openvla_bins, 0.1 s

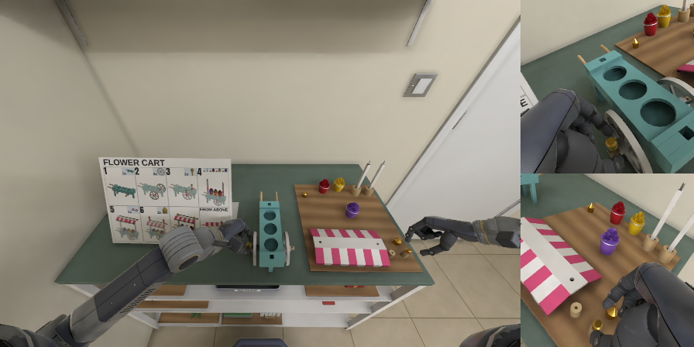R 475 216 551, -34 79 50, -41 -61 68, 17, tips 15 24 124, 15 69 125, 6 44 75, -10 40 66, -22 39 60. L -38 220 561, 41 71 57, -22 68 -70, 14, tips 15 -26 124, 15 -68 126, 6 -44 74, -10 -41 65, -22 -40 59. Base. Head 0 41. Camera 607, 0 -75 -66

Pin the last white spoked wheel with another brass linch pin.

128 128 128 128 128 128 46 128 128 128 128 128 128 128 128 128 128 128 128 128 128 128 128 127 127 128 128 128 39 128 128 128 128 128 128 128 128 128 128 128 128 128 128 128 128 128 128 128 128
